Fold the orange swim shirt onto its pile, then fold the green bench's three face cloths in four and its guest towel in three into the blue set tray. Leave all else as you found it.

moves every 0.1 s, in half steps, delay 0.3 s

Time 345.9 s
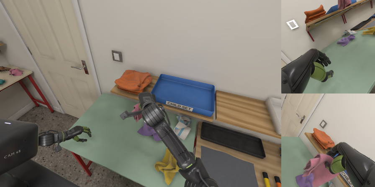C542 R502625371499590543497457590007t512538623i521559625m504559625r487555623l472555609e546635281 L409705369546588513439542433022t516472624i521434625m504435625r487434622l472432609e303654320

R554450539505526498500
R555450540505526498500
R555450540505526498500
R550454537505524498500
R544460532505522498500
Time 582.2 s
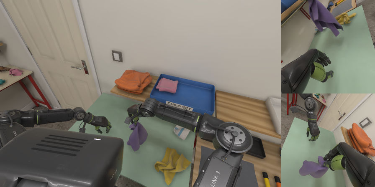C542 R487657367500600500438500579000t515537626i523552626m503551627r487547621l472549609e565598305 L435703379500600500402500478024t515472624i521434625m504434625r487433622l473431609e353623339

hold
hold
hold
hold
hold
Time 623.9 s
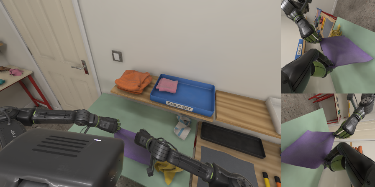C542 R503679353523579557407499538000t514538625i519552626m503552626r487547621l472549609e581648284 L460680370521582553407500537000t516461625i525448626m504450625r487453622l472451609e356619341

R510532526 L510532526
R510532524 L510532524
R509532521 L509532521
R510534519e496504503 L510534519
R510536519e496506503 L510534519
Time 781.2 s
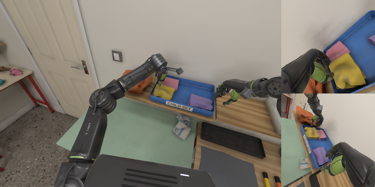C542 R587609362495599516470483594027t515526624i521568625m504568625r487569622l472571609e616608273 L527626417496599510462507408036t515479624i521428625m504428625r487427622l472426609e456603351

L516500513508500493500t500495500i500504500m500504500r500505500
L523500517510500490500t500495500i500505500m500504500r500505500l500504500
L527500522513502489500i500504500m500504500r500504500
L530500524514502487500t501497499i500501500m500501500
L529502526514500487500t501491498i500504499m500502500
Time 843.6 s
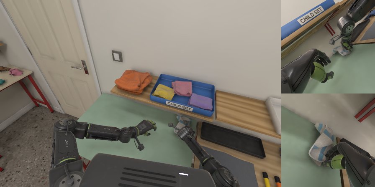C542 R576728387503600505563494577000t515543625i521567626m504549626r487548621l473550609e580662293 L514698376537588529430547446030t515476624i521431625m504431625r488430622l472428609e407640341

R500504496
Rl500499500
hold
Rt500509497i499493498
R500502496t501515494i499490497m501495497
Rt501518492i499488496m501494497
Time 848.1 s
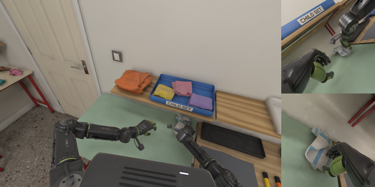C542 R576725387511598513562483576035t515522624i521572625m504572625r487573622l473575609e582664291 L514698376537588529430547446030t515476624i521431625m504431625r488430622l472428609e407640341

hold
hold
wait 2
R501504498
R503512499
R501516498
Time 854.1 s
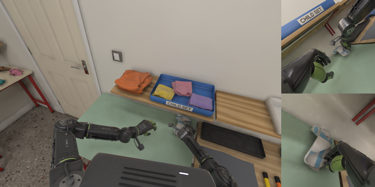C542 R579728390509599510563486577000t515537625i521554625m504550626r488547621l473549609e578663294 L514698376537588529430547446030t515476624i521431625m504431625r488430622l472428609e407640341

Le494542478
Le495544476
Le498546476
Le500546475
Le503546474
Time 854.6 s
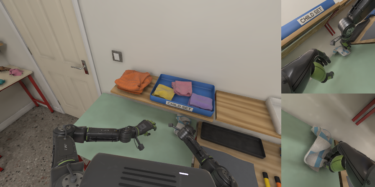C542 R579728390509599510563486577000t515537625i521554625m504550626r488547621l473549609e578663294 L514698376537588528430547446030t515476624i521431625m504431625r488430622l472428609e405651335

Le505548471
L502500497e508548470
Le510548469
Le514550467
Le518552464
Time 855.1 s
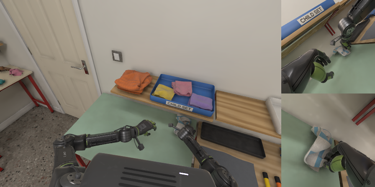C542 R579728390509599510563486577000t515537625i521554625m504550626r488547621l473549609e578663294 L514697376537588529430547446030t515476624i521431625m504431625r488430622l472428609e406663328

Le523552463
Le527552460
R498496495 L497498496e521538471
R496486491500498500500 L491496495499502502500e502512488
R490476485500494500500 L483490497498504503500
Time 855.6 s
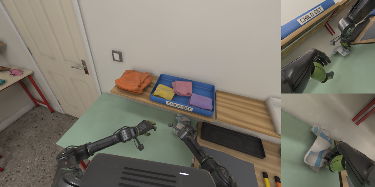C542 R579728390509599510563486577000t515537625i521554625m504550626r488547621l473549609e578663294 L514697376537588529430547446030t515476624i521431625m504431625r488430622l472428609e410677318

R483470477500490500500 L476486498498504503500
R477470464500488500500 L472486496498504503500
R469476453500488500500 L466486495497506505500
R466482447499486502500 L464486494497508505500
R464484446499484502500 L464486494497510505500
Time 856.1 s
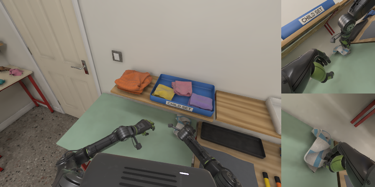C542 R575722386509599511558486581000t515537625i521554625m504550626r488547621l473549609e585664289 L509696376536589526428545447030t515476624i521431625m504431625r488430622l472428609e406674317

R464482446499484502500e534502471 L463486496496510507500
R464480446499484502500e532498475 L463488496496510507500
R467478447497482501500e529496477 L464490494494510506500
R467474447496480500500e526494478 L464488494494510506500
R466472449495478502500e525492480 L464486494496510507500
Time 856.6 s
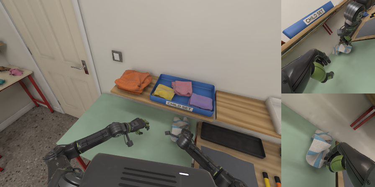C542 R565718372506599512546486588000t516537625i521554625m504550626r488547621l473549609e594665281 L499693375533592521421539453030t515476624i521431625m504431625r488430622l472428609e396663319

R466472449496478503500e524490481 L464486494496512507500
R468472450496478503500 L464488494496514507500
R468472450495478502500 L463488496498514508500
R468472450495480502500 L463488496498514508500
R466470449495480502500 L465486497496512507500
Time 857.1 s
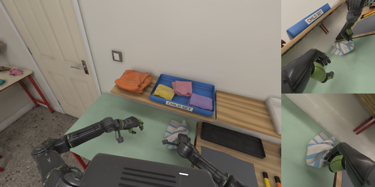C542 R555711359503599510527490596000t516537625i521554625m504550626r488547621l473549609e601663275 L488690374529595514414532460030t515476624i521431625m504431625r488430622l472428609e389651320

R467466452495478502500 L466486495496512507500
R468460459495478502500 L467488493496514507500
R469456462495478502500e511476509 L469488494498514508500
R469456462494478499500e509474512 L471488495498514508500
R469458465494480499500e505478512 L474490497498514508500
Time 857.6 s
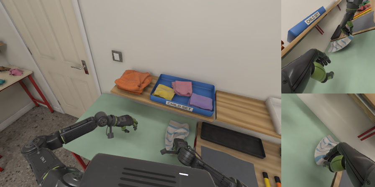C542 R547704347501600506510494599000t516537625i521554625m504549626r488547621l473549609e605661272 L479688373524597509408526469030t515476624i521431625m504431625r488430622l472428609e385644318

R470460467495482502500e502480513 L476490498499512506500
R475468470495484502500 L480492495497510505500
R483474477496488500500 L484492496498508503500
R490482485497492501500 L493492496501506503500
hold
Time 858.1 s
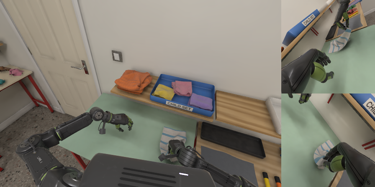C542 R537692337500600501490499600000t517537625i521554625m504549626r488547621l473549609e607655275 L471686373518598504404519481030t515476624i521431625m504431625r488430622l472428609e383641318

hold
hold
hold
hold
hold
L500500496
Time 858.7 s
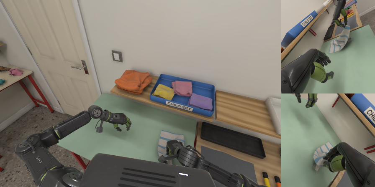C542 R536690336500600499487501599000t517537625i521554625m504549626r488547621l473549609e607654276 L470685372517598504403518484030t515476624i521431625m504431625r488430622l472428609e383640318

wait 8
R501488498501496498500 L504494497496498500500t500510500i500489500m500490500r500490500l500489500
R502476501502490497500 L507490499494496499500t500512500i500487500m500488500r500489500l501491500
R503462502503484495500 L509488500489494499500m500490500r500490499l501492500
R505454503504482493500 L511486501487492499500t500505500l500496500
R504444505505478491500 L512482502485492498500l500497500
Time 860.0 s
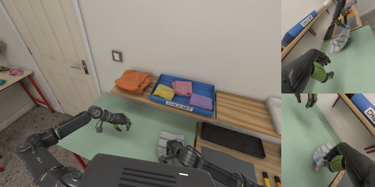C542 R536688336501600500483500599000t517537625i521554625m504549626r488547621l473549609e607653277 L471685372518598501403518482046t515483625i521422626m504423625r488422622l472420610e384641319

R506438506503476490500 L515482502483490497500
R506438506503474490500 L515480502483490497500
R507438504505474491500 L513480501483490497500
R505438503505474491500 L512482502481490496500
R506436506503474490500 L513482501481490496500
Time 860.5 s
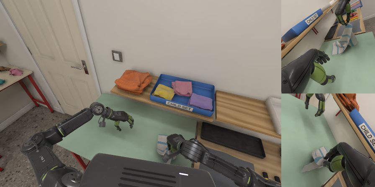C542 R537674338509600504463499593000t517537625i521554625m504549626r488547621l473549609e609643280 L474681373520597488405516471055t515488625i521418625m504419625r488418621l473416609e387643322

R506440506505476491500 L512482500481490496500
R506442506508476490500 L509482500484490496500
R508444507509476491500e506462501 L509484500482492495500
R508444507509476491500 L509484500482492495500
R508446507508476493500 L509484500482490495500
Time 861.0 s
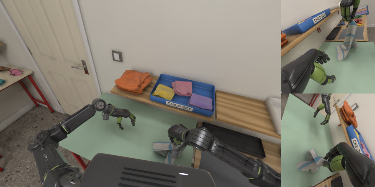C542 R539659340515598511444499583000t518538625i521554626m504549626r488547621l473549609e610633282 L477677373524594475409513461055t515488625i521418625m504419625r488418621l473416609e390645325

R508444507508476493500 L509482500482490495500
R510446508509476491500 L509484500482490495500
R507446508509476491500 L510484499484490496500
R507446508509474491500 L510484499485490494500
R508446507509474491500 L509484500483490493500
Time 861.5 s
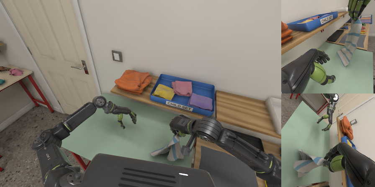C542 R541643344519595524425498566000t518538624i521555626m504549626r488547621l473549609e611624282 L479672374532586460413509451055t515488625i521418625m504419625r488418621l473416609e393646327

R510446508511476492500 L509486500483490493500
R510446508510476494500 L510486499486488492500
R508446507510476494500 L510488499486488492500
R506450506510476494500 L508488498484488491500
R508450507511476497500 L507486499484488491500
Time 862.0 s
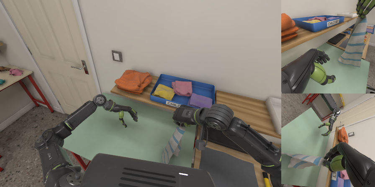C542 R543629347519591537412499547000t518538624i521555626m504549626r488547621l473549609e611619282 L482669374541577452419506441055t515488625i521418625m504419625r488418621l473416609e393646328

R508450507511474497500 L507486499486488492500e497494498
R508450507511474497500t499522491 L508488498486488492500
R507450508510476499500 L508488498487488490500
R507454508510478499500 L507488499487490490500
R508458507510480499500 L507488499488490493500
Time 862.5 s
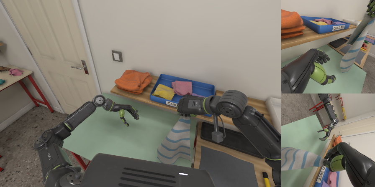C542 R544615350512586550403500525000t519539624i521555626m504549626r488547621l473549609e610615284 L484665374552566446427503432055t515488625i521418625m504419625r488418621l473416609e393646327

R507468504508484498500 L506490497491492495500
R504478500505488498500 L505494496495494497500
R503488499 L504496497497498498500
hold
hold
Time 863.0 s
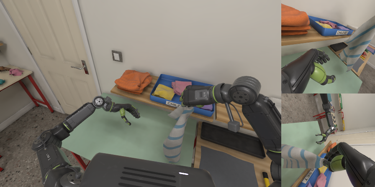C542 R545606353504582557400500508000t519539624i521556626m504549626r488547621l473549609e608612286 L486663374560558445433500426055t515488625i521418625m504419625r488418621l473416609e392646326

hold
hold
hold
R501498494
hold
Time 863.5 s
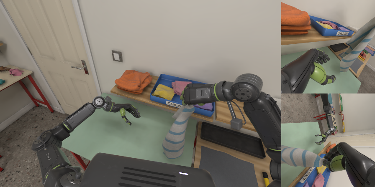C542 R546605353504582557400500507000t519539624i521556626m504549626r488547621l473549609e607612286 L486663374561557445433500426055t515488625i521418625m504419625r488418621l473416609e392647326

R503498495
hold
hold
hold
hold
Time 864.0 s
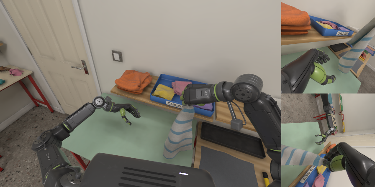C542 R546605353504582557400500507000t519539624i521556626m504549626r488547621l473549609e608612286 L486663374561557445433500426055t515488625i521418625m504419625r488418621l473416609e392647326

hold
hold
hold
hold
hold
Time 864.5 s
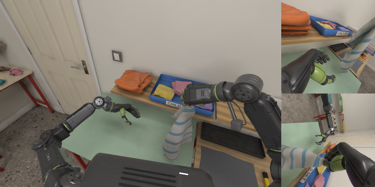C542 R546605353504582557400500507000t519539624i521556626m504549626r488547621l473549609e608612286 L486663374561557445433500426055t515488625i521418625m504419625r488418621l473416609e392646326

hold
hold
hold
hold
hold
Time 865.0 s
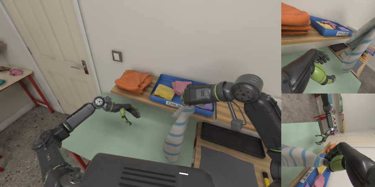C542 R546605353504582557400500507000t519539624i521556626m504549626r488547621l473549609e608612286 L486663374561557445433500426055t515488625i521418625m504419625r488418621l473416609e392646326

hold
hold
hold
hold
hold
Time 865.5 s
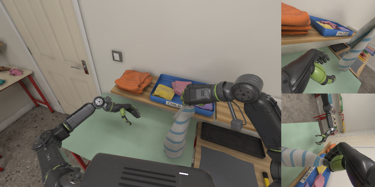C542 R546605353504582557400500507000t519539624i521556626m504549626r488547621l473549609e608612286 L486663374561557445433500426055t515488625i521418625m504419625r488418621l473416609e392646326

hold
hold
hold
hold
hold
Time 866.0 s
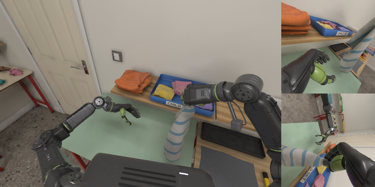C542 R546605353504582557400500507000t519539624i521556626m504549626r488547621l473549609e608612286 L486663374561557445433500426055t515488625i521418625m504419625r488418621l473416609e392646326

hold
hold
hold
hold
hold
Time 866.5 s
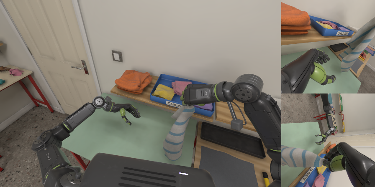C542 R546605353504582557400500507000t519539624i521556626m504549626r488547621l473549609e608612286 L486663374561557445433500426055t515488625i521418625m504419625r488418621l473416609e392646326

hold
hold
hold
hold
hold
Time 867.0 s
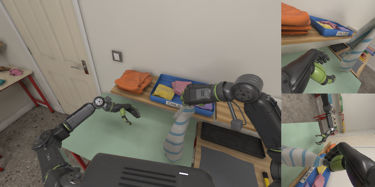C542 R546605353504582557400500507000t519539624i521556626m504549626r488547621l473549609e608612286 L486663374561557445433500426055t515488625i521418625m504419625r488418621l473416609e392646326

hold
hold
hold
hold
hold
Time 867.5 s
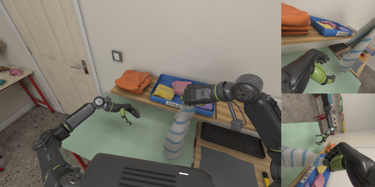C542 R546605353504582557400500507000t519539624i521556626m504549626r488547621l473549609e608612286 L486663374561557445433500426055t515488625i521418625m504419625r488418621l473416609e392646326

hold
hold
hold
hold
hold
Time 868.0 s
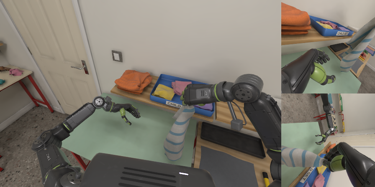C542 R546605353504582557400500507000t519539624i521556626m504549626r488547621l473549609e608612286 L486663374561557445433500426055t515488625i521418625m504419625r488418621l473416609e392646326

hold
hold
hold
hold
hold
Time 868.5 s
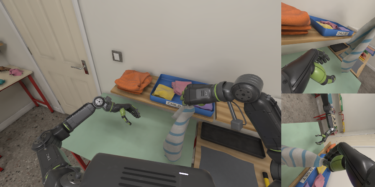C542 R546605353504582557400500507000t519539624i521556626m504549626r488547621l473549609e608612286 L486663374561557445433500426055t515488625i521418625m504419625r488418621l473416609e392646326

hold
hold
hold
hold
hold
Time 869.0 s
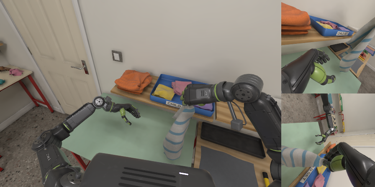C542 R546605353504582557400500507000t519539624i521556626m504549626r488547621l473549609e608612286 L486663374561557445433500426055t515488625i521418625m504419625r488418621l473416609e392646326

hold
hold
hold
hold
hold
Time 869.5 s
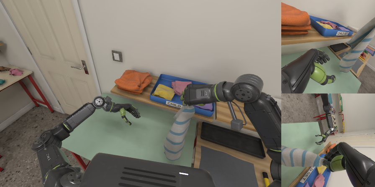C542 R546605353504582557400500507000t519539624i521556626m504549626r488547621l473549609e608612286 L486663374561557445433500426055t515488625i521418625m504419625r488418621l473416609e392646326

hold
hold
hold
hold
hold
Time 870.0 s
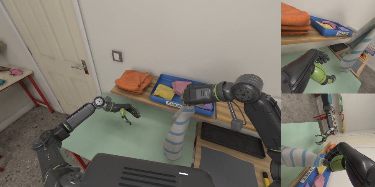C542 R546605353504582557400500507000t519539624i521556626m504549626r488547621l473549609e608612286 L486663374561557445433500426055t515488625i521418625m504419625r488418621l473416609e392646326

hold
hold
hold
hold
hold
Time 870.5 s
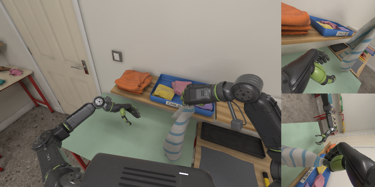C542 R546605353504582557400500507000t519539624i521556626m504549626r488547621l473549609e608612286 L486663374561557445433500426055t515488625i521418625m504419625r488418621l473416609e392646326

hold
hold
hold
hold
hold
